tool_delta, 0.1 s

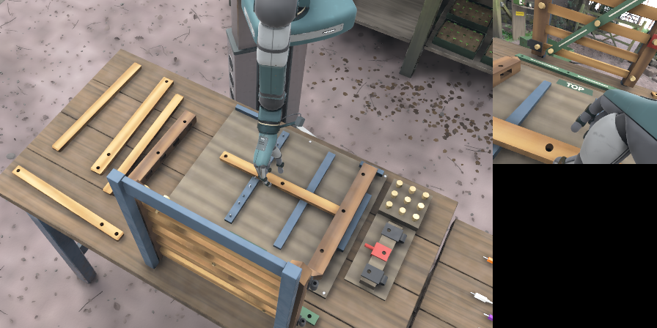R 76 1336 787, 33 91 -26, -61 0 -79, 26, tips 15 18 124, 15 75 125, 7 43 74. Base. Camera 1397, 0 85 53, 100 0 0

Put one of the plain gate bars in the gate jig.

R448514476492502516501t500500500i500500500m500500500 B500500500
